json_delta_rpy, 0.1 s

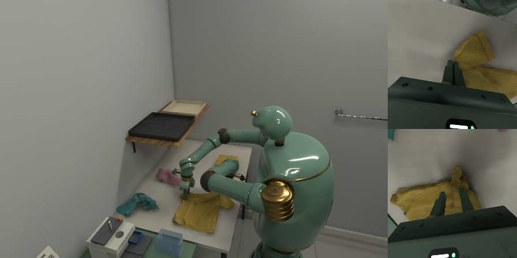R 542 -89 52, 5 0 -100, 1 -100 0, 32. L 340 -177 43, 18 -5 -98, 0 100 -5, 2. Base. Camera 128 938 1010, 29 -85 -43, -95 -31 -3

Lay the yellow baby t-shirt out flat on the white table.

{"right": {"position": {"x": 0.0, "y": -0.3, "z": -3.9}}, "left": {"grip": 0.01}}
